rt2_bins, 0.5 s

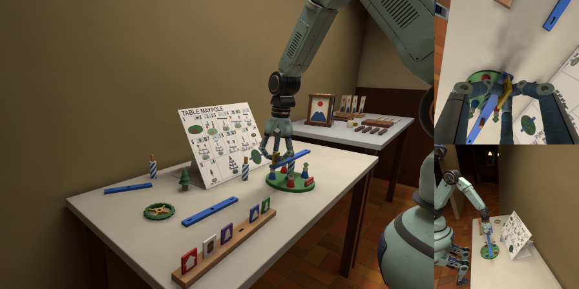R 405 -140 117, 5 -1 -100, 100 -6 5, 3, tips 0 -13 133, 7 4 132, -7 5 132. Base. Camera -11 609 393, 65 -72 -26, -74 -68 2

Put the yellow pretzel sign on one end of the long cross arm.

0 127 128 127 128 128 131 255 128 128 128 129 128 129 127 128 128 128 128 128
